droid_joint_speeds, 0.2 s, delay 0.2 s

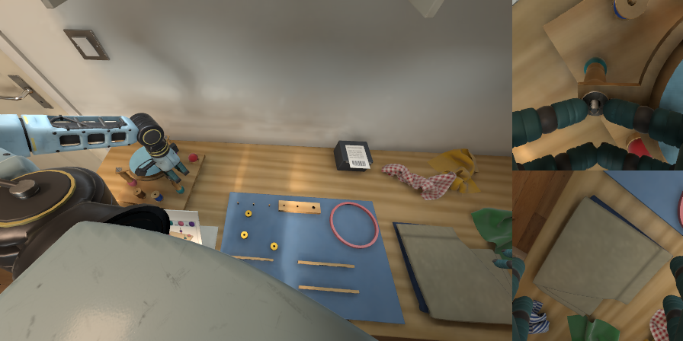R joints 86 94 -88 113 90 -88 -41, 378 -440 282, 0 0 -100, 50 87 0, 112, tips 19 -66 131, 19 66 131, -19 66 131, -19 -66 131. L joints 76 102 -110 116 76 -58 -82, 292 457 122, 0 0 -100, 17 98 0, 9, tips 19 11 109, 19 -14 109, -19 -7 108, -19 6 108. Torso joints 802. Base. Head 29 57. Camera 113 33 709, 47 26 -84, 48 -88 0

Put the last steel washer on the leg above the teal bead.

[0.00, 0.00, 0.00, 0.00, 0.00, 0.00, 0.00, 0.00, 0.000, 0.000, 0.000, 0.000, 0.000, 0.000, 0.000, 0.000, 0.000, 0.000, 0.000, 0.000, 0.00, 0.00, 0.00, 0.00, 0.00, 0.00, 0.00, 1.00, 0.000, 0.000, 0.000, 0.000, 0.000, 0.000, 0.000, 0.000, 0.000, 0.000, 0.000, 0.000, 0.000, 0.000, 0.000, 0.00, 0.00, 0.00]
